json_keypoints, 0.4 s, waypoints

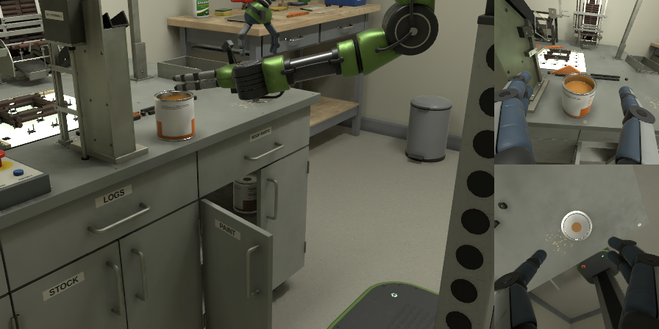R 710 -149 967, 0 -1 -100, -50 -87 1, 92, tips 0 -55 146, 12 54 147, -12 54 147. L 545 303 984, 98 0 -17, 0 -100 0, 126, tips 0 75 145, 12 -74 147, -12 -74 147. Camera -420 1313 1310, 58 -72 -38, -78 -63 0
{"right": {"points": [710.5, -148.3, 1087.3, 738.1, -100.4, 966.9, 682.2, -197.7, 967.7], "thumb": [0.0, -55.2, 145.7], "index": [11.5, 54.1, 146.7], "middle": [-11.5, 54.1, 146.7]}, "left": {"points": [427.1, 302.3, 1004.7, 545.5, 229.5, 984.0, 545.1, 375.6, 983.7], "thumb": [0.0, 75.1, 145.5], "index": [11.5, -74.0, 146.6], "middle": [-11.5, -74.0, 146.6]}}

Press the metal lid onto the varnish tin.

{"right": {"points": [710.7, -148.1, 983.8, 738.3, -100.1, 863.3, 682.2, -197.7, 864.2], "thumb": [0.0, -55.2, 145.4], "index": [11.5, 54.2, 146.4], "middle": [-11.5, 54.2, 146.4]}, "left": {"points": [427.5, 302.5, 900.5, 545.9, 229.8, 879.7, 545.5, 375.9, 879.4], "thumb": [0.0, 75.2, 145.4], "index": [11.5, -74.1, 146.5], "middle": [-11.5, -74.1, 146.5]}}
